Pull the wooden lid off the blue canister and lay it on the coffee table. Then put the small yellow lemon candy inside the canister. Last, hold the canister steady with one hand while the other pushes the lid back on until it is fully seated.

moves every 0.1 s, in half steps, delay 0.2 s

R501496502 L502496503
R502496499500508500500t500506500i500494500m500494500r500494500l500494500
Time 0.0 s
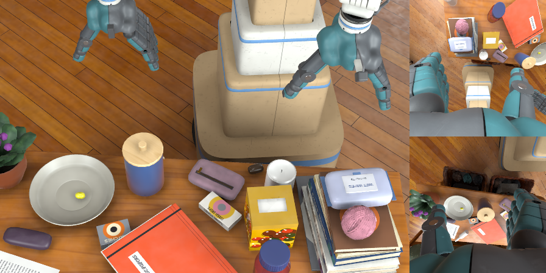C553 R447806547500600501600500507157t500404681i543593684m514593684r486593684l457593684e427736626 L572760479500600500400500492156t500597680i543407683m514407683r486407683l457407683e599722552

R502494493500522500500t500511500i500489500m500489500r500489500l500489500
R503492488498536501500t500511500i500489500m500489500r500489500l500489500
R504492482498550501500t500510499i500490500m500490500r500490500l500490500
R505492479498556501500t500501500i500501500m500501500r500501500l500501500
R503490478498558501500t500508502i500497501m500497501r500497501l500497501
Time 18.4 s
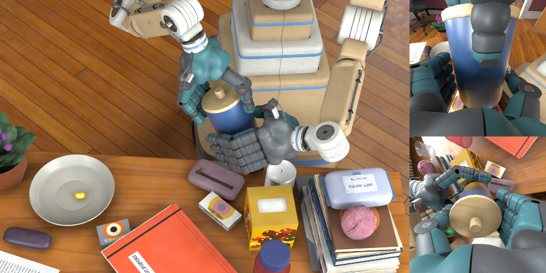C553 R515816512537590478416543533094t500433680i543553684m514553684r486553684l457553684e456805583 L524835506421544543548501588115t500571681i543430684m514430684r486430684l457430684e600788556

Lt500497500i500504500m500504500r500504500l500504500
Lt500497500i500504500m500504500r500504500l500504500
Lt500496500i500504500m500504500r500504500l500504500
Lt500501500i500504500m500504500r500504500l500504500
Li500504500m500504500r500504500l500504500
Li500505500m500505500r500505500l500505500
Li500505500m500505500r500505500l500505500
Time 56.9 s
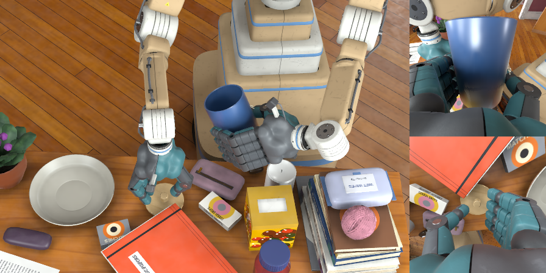C553 R476876492500600500402500521041t500465681i543532684m514532684r486532684l457532684e472809575 L524835507421544543548501588092t500567680i543449684m514449684r486449684l457449684e600790557

R502524503
R501530502
R501528502
R503520500
R501512502
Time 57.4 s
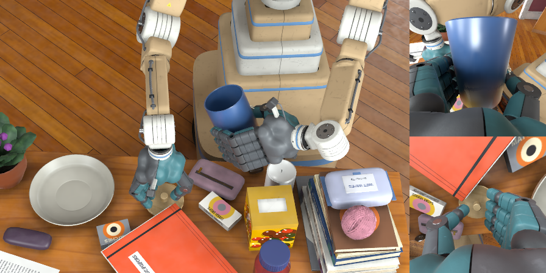C553 R477883492500600500402500521039t500466681i543530684m514530684r486530684l457530684e474809575 L524835507421544543548501588092t500567680i543449684m514449684r486449684l457449684e600790557

R501504502
hold
hold
hold
R500498503
Rt500503500i500497500m500497500r500497500l500497500
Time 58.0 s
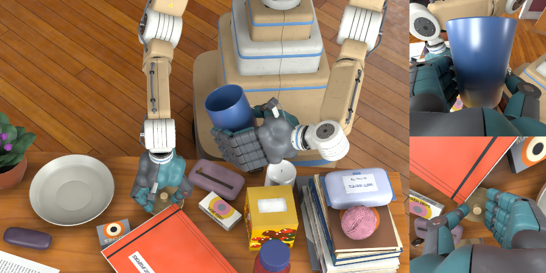C553 R477886492500600500402500521039t500466681i543530684m514530684r486530684l457530684e474810575 L524835507421544543548501588092t500567680i543449684m514449684r486449684l457449684e600790557

Rt500506500i500494500m500494500r500494500l500494500
R501498502
Rt500506500i500494500m500494500r500494500l500494500
Rt500506500i500494500m500494500r500494500l500494500
Rt500506500i500494500m500494500r500494500l500494500
Rt500506500i500494500m500494500r500494500l500494500
Rt500506500i500494500m500494500r500494500l500494500
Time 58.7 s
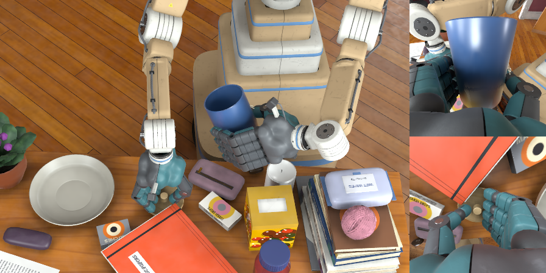C553 R477886492500600500402500521024t500472681i543522684m514522684r486522684l457522684e474810574 L524835507421544543548501588092t500567680i543449684m514449684r486449684l457449684e600790557

Rt500506500i500494500m500494500r500494500l500494500
Rt500501500i500494500m500494500r500494500l500494500
Ri500494500m500494500r500500499l500494500
Ri500493499m500493499r500501499l500493499
Ri500493499m500493499l500493499
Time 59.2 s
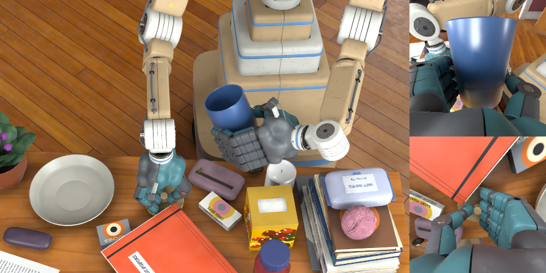C553 R477886492500600500402500521014t500476681i543515684m514515684r486515684l457515684e474810574 L524835507421544543548501588092t500567680i543449684m514449684r486449684l457449684e600790557

Rt500506498i500497499m500497499r500497499l500497499
Rt500514495i500495498m500495498r500495498l500495498
Rt500520492i500492497m500492497r500493497l500492497
R501498504t500521491i500492496m500491496r500492496l500492496
R491496519t500520492
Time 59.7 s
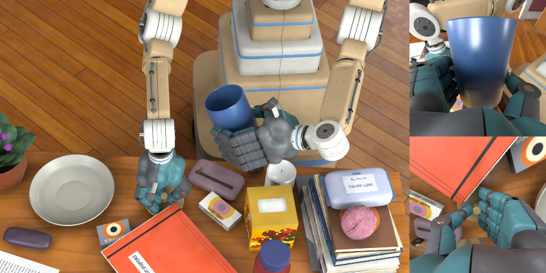C553 R477886492500600500402500521011t500476680i543513684m514513684r486513684l457513684e474810574 L524835507421544543548501588092t500567680i543449684m514449684r486449684l457449684e600790557

R483488530
R480458530i500492497l500492497
R487424522
R492402516498502497500
R494394512494504495500
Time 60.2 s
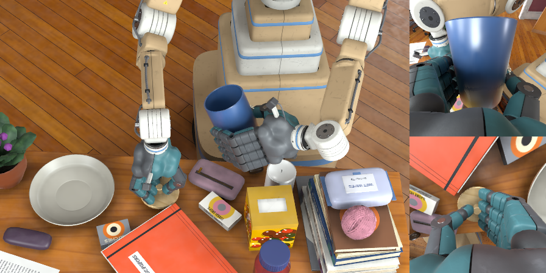C553 R473880497500600499402500521010t500477680i543512683m514512683r486512683l457512683e470811580 L524835507421544543548501588092t500567680i543449684m514449684r486449684l457449684e600790557

R494394512490506493500
R494392512487510489500
R498390511486510488500
R504390509485510486500
R511392512487510485500
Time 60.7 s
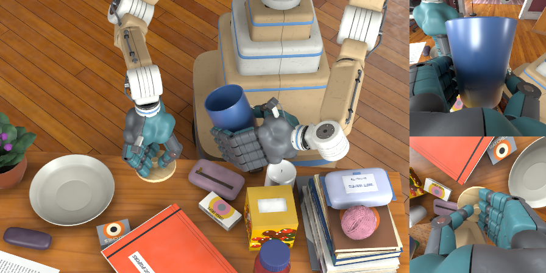C553 R471849500506599488404509528010t500477680i543512683m514512683r486512683l457512683e450803587 L524835507421544543548501588092t500567680i543449684m514449684r486449684l457449684e600790557

R515392514488508484500
R523394515488506484500
R531396519490506483500
R541402525493504483500
R547404527493502483500
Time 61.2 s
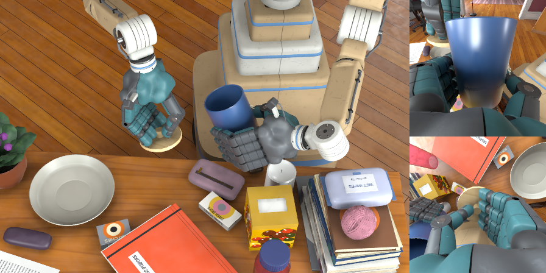C553 R476821503518595475409526533010t500477680i543512683m514512683r486512683l457512683e431784591 L524835507421544543548501588092t500567680i543449684m514449684r486449684l457449684e600790557

R557412530494500482500
R567422533497500482500
R571436535501498484500
R571452535504496485500
R565468531506496488500
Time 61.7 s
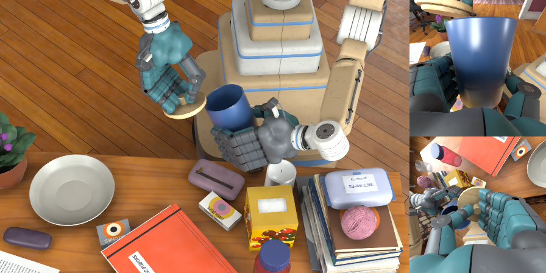C553 R491801511529591470414539533010t500477680i543512683m514512683r486512683l457512683e422768591 L524835507421544543548501588092t500567680i543449684m514449684r486449684l457449684e600790557

R559480526507498492500
R547490520505498494500
R533494515504498495500
R517494510
R506494505
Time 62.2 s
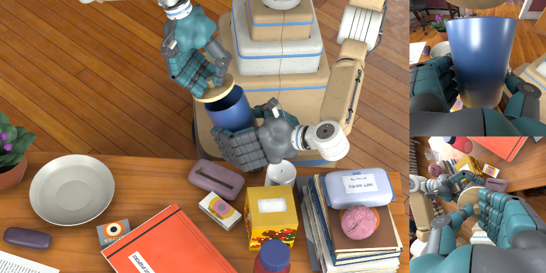C553 R506796518538589476417544533010t500477680i543512683m514512683r486512683l457512683e430777583 L524835507421544543548501588092t500567680i543449684m514449684r486449684l457449684e600790557

R502496503500498500500
R501496502
hold
R501496502
R506506498
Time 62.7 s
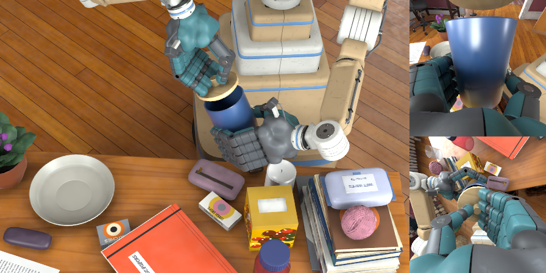C553 R507796518538589476416544532010t500477680i543512683m514512683r486512683l457512683e430778582 L524835507421544543548501588092t500567680i543449684m514449684r486449684l457449684e600790557

R512516493501500502500
R512518493
R511514494
R506510498
R506506501
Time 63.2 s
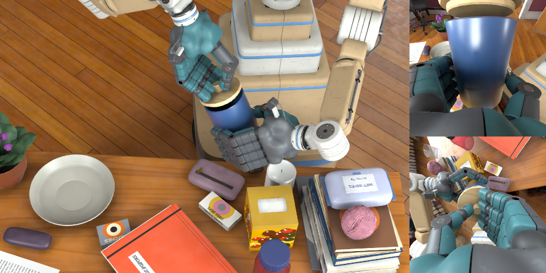C553 R510801516538590477416543533010t500477680i543512683m514512683r486512683l457512683e438787580 L524835507421544543548501588092t500567680i543449684m514449684r486449684l457449684e600790557

R506506501
R504506499
R504504499
R504504499
hold
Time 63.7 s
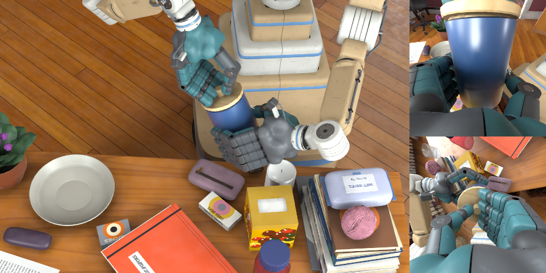C553 R511803516537590477416543533010t500477680i543512683m514512683r486512683l457512683e441791580 L524835507421545543548500588092t500567680i543449684m514449684r486449684l457449684e600790557

R503500500
Rt500518493
hold
hold
R501500502
R503502500
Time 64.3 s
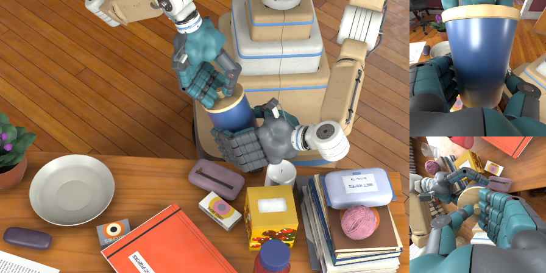C553 R511804516538590478416543533010t500477680i543512683m514512683r486512683l457512683e442792580 L524835507421544543548500588092t500567680i543449684m514449684r486449684l457449684e600790557

R503504500
R502504499
R502502499
R502502499498502501500
hold
hold
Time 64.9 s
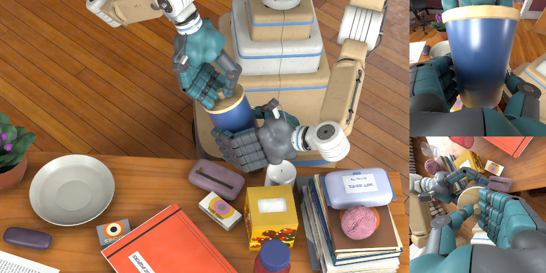C553 R511805515538590478416544533010t500477680i543512683m514512683r486512683l457512683e443793580 L525836507421544543548500588092t500567680i543449684m514449684r486449684l457449684e600790557

R500498503
R500494503
R498494501
R498494501t500513496i500494498m500493498r500494498l500493498
Rt500505499i500498499m500498499r500498499l500498499
Rt500499500i500501500m500501500r500501500l500501500
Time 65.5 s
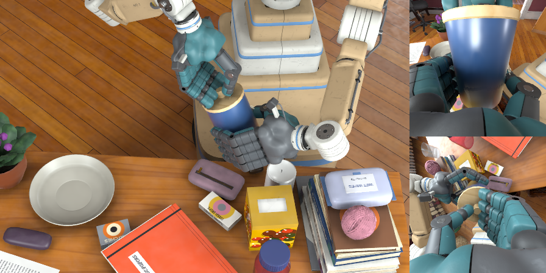C553 R511804516538590478416543533010t500477680i543512683m514512683r486512683l457512683e442792580 L524835507421544543548501588092t500567680i543449684m514449684r486449684l457449684e600790557

R501496502t500499500i500502500m500502500r500502500l500502500
Rt500498500i500502500m500502500r500502500l500502500
Rt500498500i500502500m500502500r500503500l500502500
Rt500494500i500507500m500508500r500508500l500508500
Rt500487500i500513500m500516500r500517500l500517500
Rt500479499i500518500m500518500r500517499l500517499
Rt500474499i500519500m500519500r500516500l500525498
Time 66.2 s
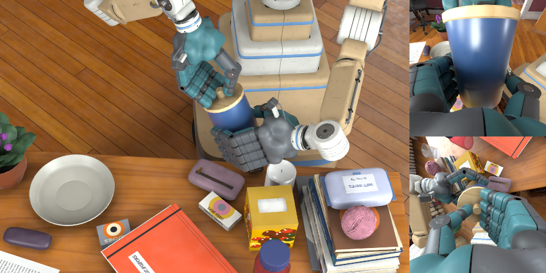C553 R511804516538590477416543533019t500473680i543518684m514518684r486518684l457518684e442792580 L524835507421544543548500588092t500567680i543449684m514449684r486449684l457449684e600790557

Rt500468498i500520500m500520500r500517500l500530497
Rt500465496i500519500m500519500r500520500l500522499
Rt500478499i500520500m500520500r500520500l500520500
Rt500485500i500519500m500519500r500519500l500519500
Rt500488502i500519500m500519500r500519500l500519500
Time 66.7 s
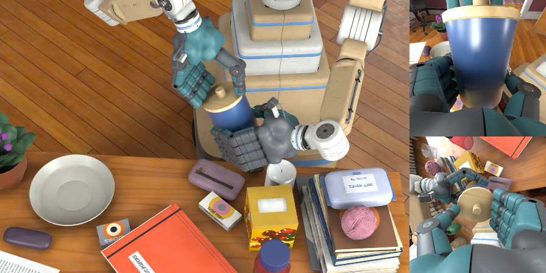C553 R511804516538590477416543533089t500435678i543550683m514550683r486550683l457550683e442792581 L524835507421544543548501588092t500567680i543449684m514449684r486449684l457449684e600790557

Rt500486502i500518500m500518500r500518500l500518500
Rt500491501i500513500m500513500r500513500l500513500
Rt500496501
Rt500501500
hold
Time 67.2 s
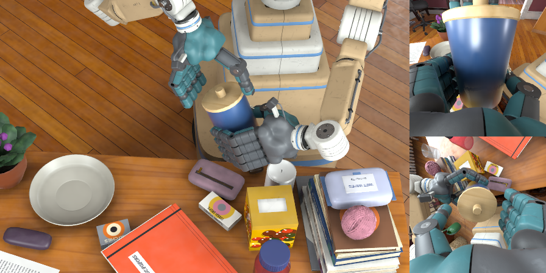C553 R511804516537590477416543533127t500421680i543573684m514573684r486573684l457573684e442792581 L524835507421544543548501588092t500567680i543449684m514449684r486449684l457449684e600790557

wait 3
R506514498
R512532493499500498500
R517540493
R520538493
R515532494
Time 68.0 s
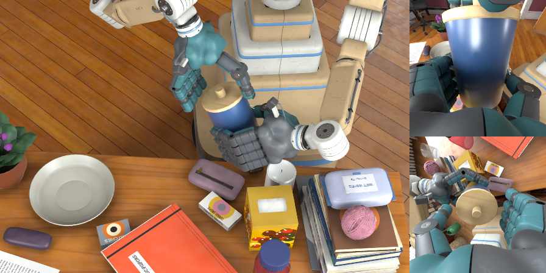C553 R512809514538589477416544533126t500423680i543574684m514574684r486574684l457574684e448799583 L524835507421544543548501588092t500567680i543449684m514449684r486449684l457449684e600790557

R512522496
R507510500
hold
hold
Rt500503500i500498500m500498500r500498500l500498500
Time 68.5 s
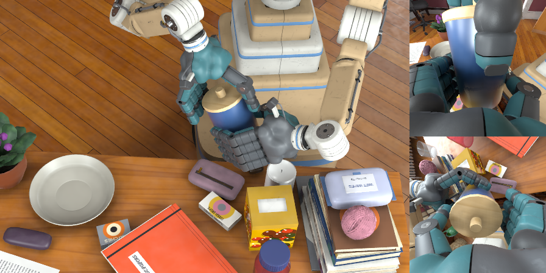C553 R515816513538589477416544533126t500423680i543574684m514574684r486574684l457574684e456806584 L524835507421544543548501588092t500567680i543449684m514449684r486449684l457449684e600790557

Rt500505500i500495500m500495500r500495500l500495500
hold
Rt500505500i500495500m500495500r500495500l500495500
Rt500505500i500495500m500495500r500495500l500495500
Rt500505500i500495500m500495500r500495500l500495500
Rt500505500i500495500m500495500r500495500l500495500
Rt500505500i500495500m500495500r500495500l500495500
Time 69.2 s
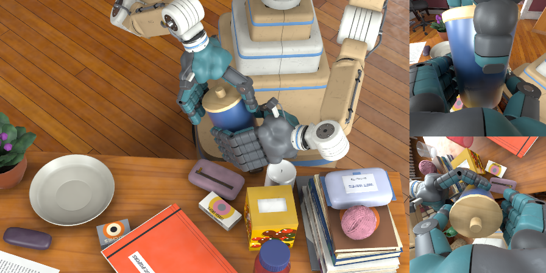C553 R515816513538590477416544533115t500428680i543568684m514568684r486568684l457568684e456806584 L524835507421544543548501588092t500567680i543449684m514449684r486449684l457449684e600790557

Rt500505500i500495500m500495500r500495500l500495500
Rt500505500i500495500m500495500r500495500l500495500
Rt500500501i500495500m500495500r500495500l500495500
Rt500499500i500495500m500495500r500495500l500495500
Ri500495500m500495500r500495500l500495500
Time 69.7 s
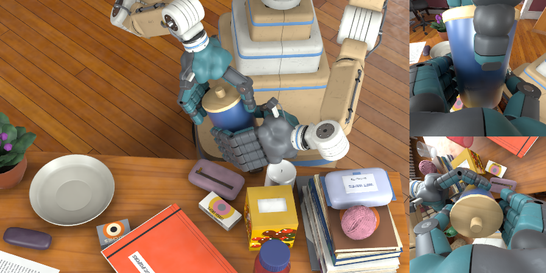C553 R516816513538590477416544533102t500433680i543561684m514561684r486561684l457561684e456806584 L524835507421545543548501588092t500567680i543449684m514449684r486449684l457449684e600790557

Ri500495500m500495500r500495500l500495500
Ri500495500m500495500r500501500l500495500
Ri500495500m500495500r500501500l500495500
Ri500495500m500495500l500495500
hold
Ri500495500m500499500l500495500
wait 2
R503494500
Rl500499500
Ri500499500r500499500
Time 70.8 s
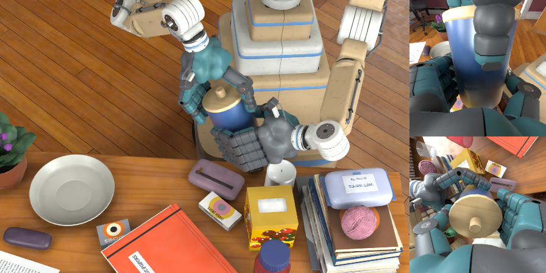C553 R515816513538590477416544533098t500431680i543555684m514555684r486555684l457555684e456806584 L524835507421544543548501588092t500567680i543449684m514449684r486449684l457449684e600790557

Rt500509501i500497500m500497500r500497500l500497500
Rt500517501i500494500m500493500r500493500l500493500
Rt500523500i500491499m500491499r500491499l500491499
Rt500520500m500490499r500490499
Rt500520499i500490499m500489499r500489499l500490499
Rt500519500
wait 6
Lt500489501i500506499m500506499r500506499l500506499
Lt500498500i500501500m500501500r500501500l500501500
Lt500501500i500499500m500499500r500499500l500499500
Lt500502500i500499500m500499500r500499500l500499500
Lt500502500i500498500m500498500r500498500l500498500
Lt500502500i500497500m500497500r500497500l500497500
R501494502 L504496505t500507500i500488500m500488500r500489500l500490500
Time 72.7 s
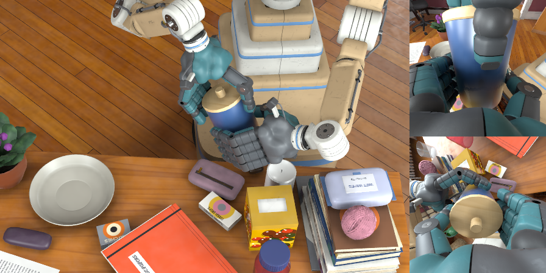C553 R516816513538590477416544533094t500435680i543555683m514555683r486555683l457554683e457806584 L524835507421544543548500588096t500569680i543447684m514447684r486447684l457447684e600790557

Lt500513500i500480500m500481500r500482500l500482500
Lt500517500i500481500m500481500r500482500l500482500
Li500485500m500485500r500485500l500485500
Lt500510500i500487500m500487500r500487500l500487500
Lt500504500
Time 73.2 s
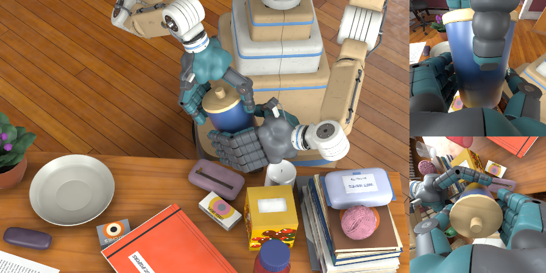C553 R516816512538590477416544533094t500435680i543555683m514555683r486555683l457554683e457806584 L524835507421544543548501588127t500582680i543429684m514429684r486429684l457429684e600790557

Lt500499500
Lt500497500
hold
Lt500498500
hold
hold
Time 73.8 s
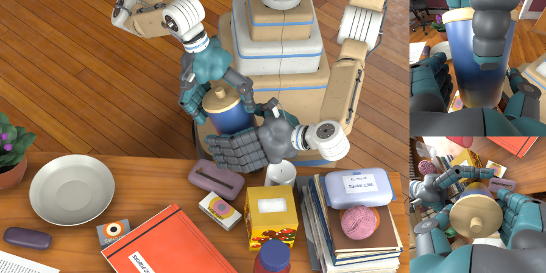C553 R516816512538590477416544533094t500435680i543555683m514555683r486555683l457554683e457806584 L524835507421544543548501588141t500585680i543418684m514418684r486418684l457418684e600790557

L521484495
R501492504 L541472482
R493496508 L561462472
R480504510500500500500 L569458469
R463512507504500505500 L563458471
R452518503504500509500 L553464478
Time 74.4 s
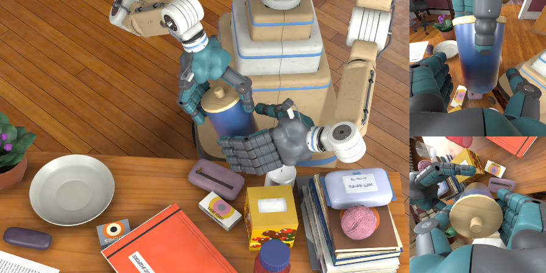C553 R513817513538590477416543533094t500435680i543555683m514555683r486555683l457554683e453805586 L536828500421544543548501588140t500584681i543418684m514418684r486418684l457418684e607786553

R440524497507500512500 L541472485
R428528493509500516500 L530480490
R416532490511500519500 L518486497
R408536490511500522500
R407536489511500522500
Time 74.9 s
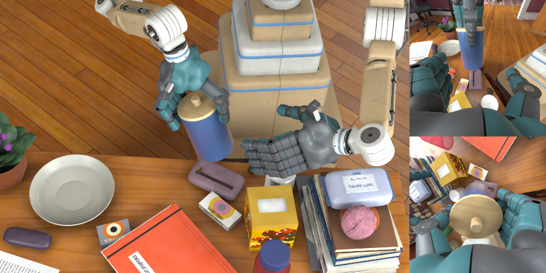C553 R498825512527595484412531535094t500435680i543555683m514555683r486555683l457554683e446800588 L546823495421544543548501588140t500584681i543418684m514418684r486418684l457418684e612781549

R408536490512500523500
R411534491511500522500
R417534492510502520500
R432540493509502518500
R454548494505500514500
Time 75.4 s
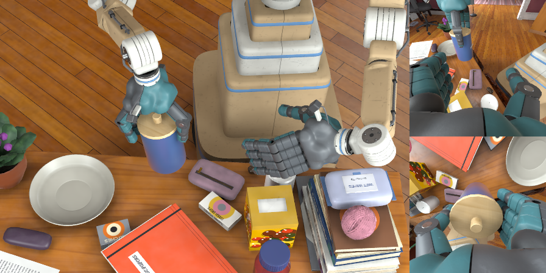C553 R472838509508600496408509537094t500435680i543555683m514554683r486555683l457554683e443797588 L546823495421544543548501588140t500584681i543418684m514418684r486418684l457418684e612781548

R479552498503500508500
R496552501
R504546502
R504538502
R501528502
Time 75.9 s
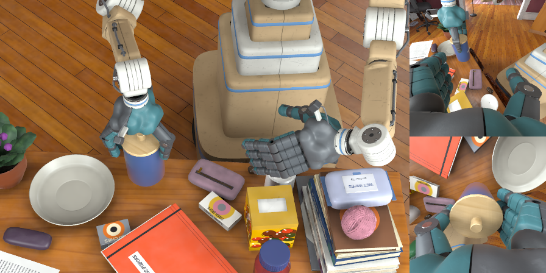C553 R463853508501600501407501537094t500435680i543554683m514554683r486555683l457554683e447801588 L546823495421544543548501588140t500584681i543418684m514418684r486418684l457418684e612781548

R501518502
R502506503
R502498503
R501492502
hold
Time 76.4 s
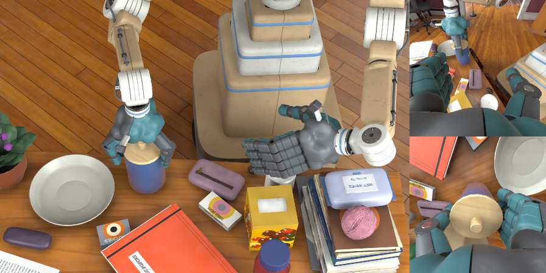C553 R463861508500600500407500537094t500435680i543554683m514554683r486555683l457554683e451805590 L546823495421544543548501588140t500584681i543418684m514418684r486418684l457418684e612781548

hold
hold
R501490502
R501488502
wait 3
R501494502
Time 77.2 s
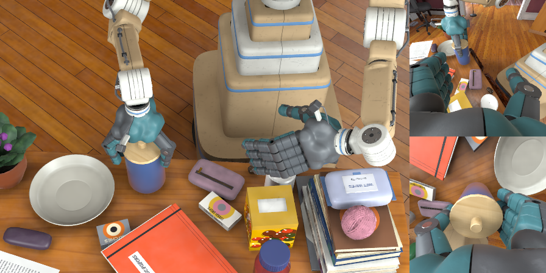C553 R463860508500600500407500538094t500435680i543554683m514554683r486555683l457554683e451805590 L546823495421544543548501588140t500584681i543418684m514418684r486418684l457418684e612781548

R501498502
R501502502
R500502503
R500500503
R501500502498500501500
R501502502
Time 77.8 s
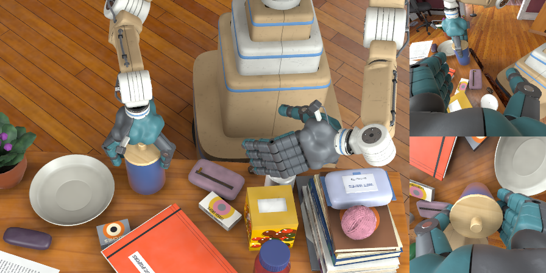C553 R463862508500600500407500538094t500435680i543554683m514554683r486555683l457554683e452805590 L546823495421544543548501588140t500584681i543418684m514418684r486418684l457418684e612781548

R500504500
R501496502
hold
hold
hold
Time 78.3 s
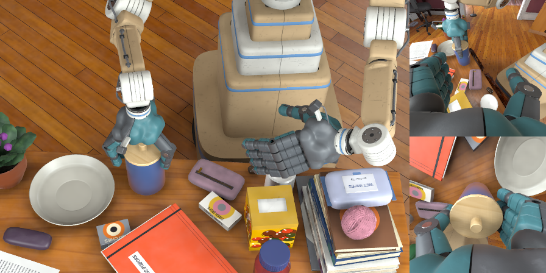C553 R463863508500600500407500538094t500434680i543554683m514554683r486554683l457554683e452806590 L546823495421544543548500588140t500584681i543418684m514418684r486418684l457418684e612781548

R500496500
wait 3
Rt500518500i500492500m500491500r500491500l500492500
Rt500508500i500496500m500496500r500496500l500496500
Rt500499500i500501500m500501500r500501500l500501500
Ri500501500m500501500r500501500l500501500
Rt500499500i500502500m500502500r500502500l500502500
Rt500498500i500502500m500502500r500502500l500502500
Rt500496500i500504500m500504500r500504500l500504500
Rt500491501i500513500m500513500r500514500l500513500
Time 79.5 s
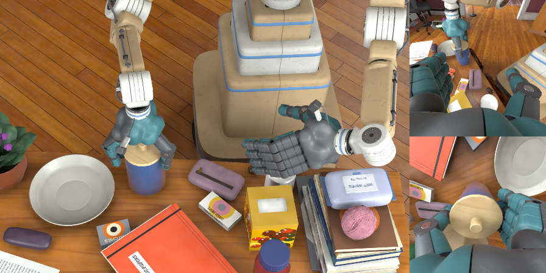C553 R463863508500600500407500538099t500432680i543556683m514556683r486556683l457556683e452806590 L546823495421544543548501588140t500584681i543418684m514418684r486418684l457418684e612781548

Rt500487500i500517500m500517500r500518500l500517500
Rt500487500i500515500m500515500l500515500
Rt500494500
Rt500499500
Rt500502500
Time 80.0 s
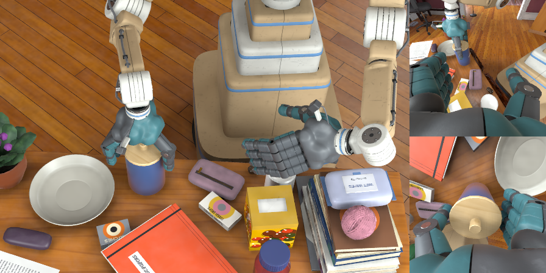C553 R463863508500600500407500538127t500420680i543573684m514573684r486573684l457573684e452805590 L546822495421544543548501588140t500584681i543418684m514418684r486418684l457418684e612781548

hold
Rt500502500
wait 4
R501498502
R501500502
hold
hold
R501492502
